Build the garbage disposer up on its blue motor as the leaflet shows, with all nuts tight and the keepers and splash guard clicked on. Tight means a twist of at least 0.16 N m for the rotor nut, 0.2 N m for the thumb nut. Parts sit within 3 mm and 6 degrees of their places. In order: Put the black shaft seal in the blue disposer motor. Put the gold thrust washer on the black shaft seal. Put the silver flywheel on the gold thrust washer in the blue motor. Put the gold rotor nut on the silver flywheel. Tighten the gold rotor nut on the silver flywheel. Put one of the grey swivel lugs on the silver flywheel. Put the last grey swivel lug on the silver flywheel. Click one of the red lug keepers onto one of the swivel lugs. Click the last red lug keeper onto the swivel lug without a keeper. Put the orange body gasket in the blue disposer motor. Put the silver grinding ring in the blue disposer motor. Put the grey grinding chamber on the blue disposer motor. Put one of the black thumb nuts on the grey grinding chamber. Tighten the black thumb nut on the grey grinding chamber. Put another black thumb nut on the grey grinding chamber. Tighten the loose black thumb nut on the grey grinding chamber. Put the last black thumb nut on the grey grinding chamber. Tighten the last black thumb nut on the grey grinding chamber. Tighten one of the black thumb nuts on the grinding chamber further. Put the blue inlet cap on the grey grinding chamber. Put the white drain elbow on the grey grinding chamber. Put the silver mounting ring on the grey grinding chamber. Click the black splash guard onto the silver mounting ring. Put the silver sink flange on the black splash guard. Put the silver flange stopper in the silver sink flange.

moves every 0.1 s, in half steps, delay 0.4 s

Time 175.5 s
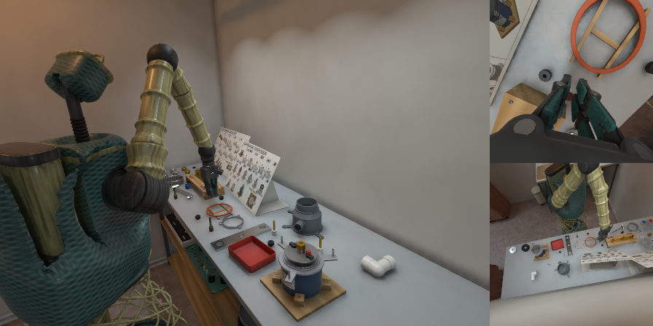C519 R442650586500600500428500431013e419486535

hold
hold
hold
R500482500e503490486
R504462498500498500500
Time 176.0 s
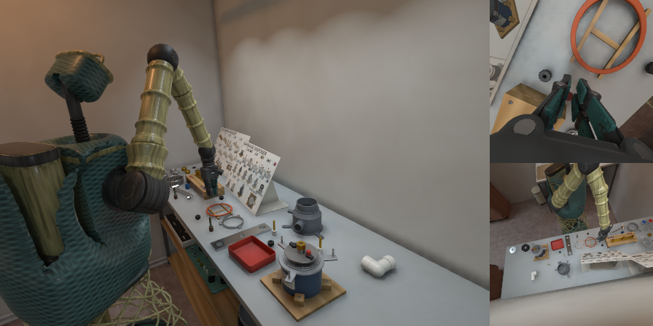C519 R443650586500600500428500431013e419486536

R515438487500490500500
R531426475500482500500
R554434455500468500500
R577454438498456500500
R589472432498452500500
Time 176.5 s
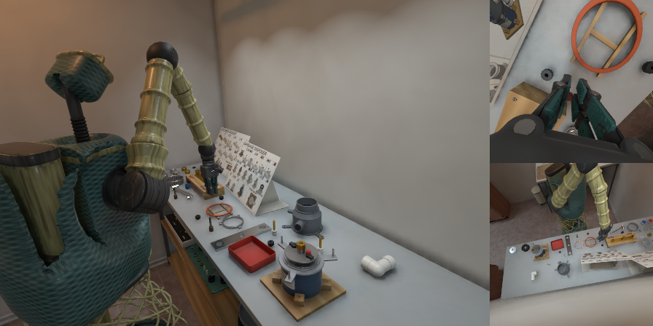C519 R443645586500600500429500430013e419481529

R591480430498450500500e597482427
R591484426498450500500
R592484424500450498500
R592486424500450498500
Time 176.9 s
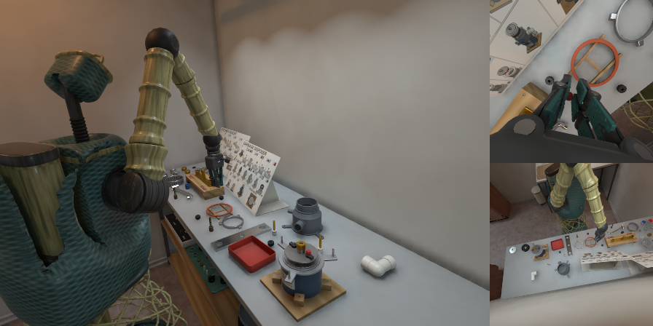C519 R457632575500600500450500414013e433473513

R590488422498450498500e580500412
R588490420498450498500e578504406
R584492416498450498500e569506403
R584490414498450498500e565510397
